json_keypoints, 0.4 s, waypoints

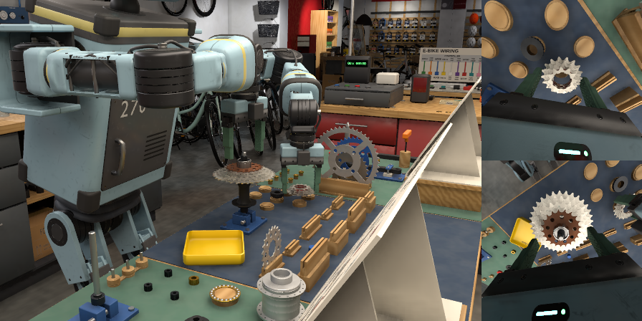R 354 29 191, 0 0 -100, 28 96 0, 94. L 427 222 48, 0 0 -100, 88 47 0, 75. Camera 833 -931 451, -44 86 -26, 89 45 0
{"right": {"points": [354.0, 28.6, 310.7, 338.0, -26.2, 190.7, 369.7, 83.2, 190.6]}, "left": {"points": [426.7, 221.3, 168.0, 468.6, 243.7, 48.1, 384.9, 199.6, 47.9]}}

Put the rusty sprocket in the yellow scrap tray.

{"right": {"points": [352.5, 28.2, 276.3, 333.6, -25.8, 156.5, 370.7, 81.9, 156.2]}, "left": {"points": [426.6, 221.6, 168.4, 464.3, 241.4, 48.5, 389.1, 202.0, 48.4]}}
